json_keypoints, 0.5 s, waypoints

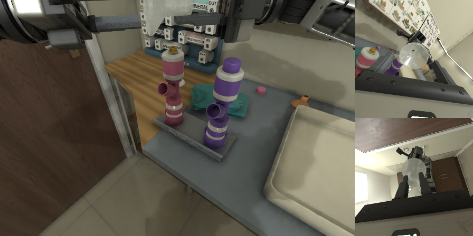R 410 -107 348, 0 100 0, 0 0 -100, 26. L 410 -32 347, 0 -100 0, -87 0 50, 100. Base. Head -15 43. Camera 120 -21 393, 71 -19 -68, -26 -97 0
{"right": {"points": [410.6, -227.3, 347.7, 410.5, -107.2, 370.5, 410.4, -107.3, 324.7]}, "left": {"points": [409.4, 88.3, 347.0, 357.8, -31.9, 376.8, 461.7, -31.5, 316.8]}, "base": [0.0, 0.0, 0.000], "head": [-0.260, 0.752]}

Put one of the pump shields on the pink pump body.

{"right": {"points": [410.5, -227.2, 347.6, 410.2, -107.1, 365.2, 410.1, -107.2, 329.4]}, "left": {"points": [409.4, 72.9, 347.1, 357.6, -47.3, 376.8, 461.6, -47.0, 316.9]}, "base": [-0.1, 0.0, 0.000], "head": [-0.257, 0.752]}
